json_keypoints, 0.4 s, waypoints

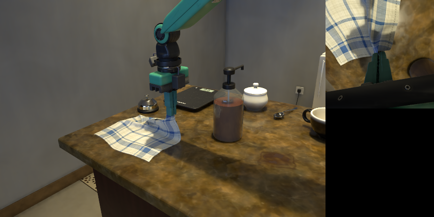R 523 27 1088, 0 0 -100, -5 -100 0, 1. Camera 38 559 1386, 65 -66 -37, -73 -68 -7
{"arm": {"points": [522.3, 27.2, 1208.4, 523.4, 37.9, 1088.4, 522.2, 16.5, 1088.4]}}

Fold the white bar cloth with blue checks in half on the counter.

{"arm": {"points": [519.4, 44.0, 1206.4, 520.4, 54.0, 1086.4, 519.4, 34.0, 1086.4]}}
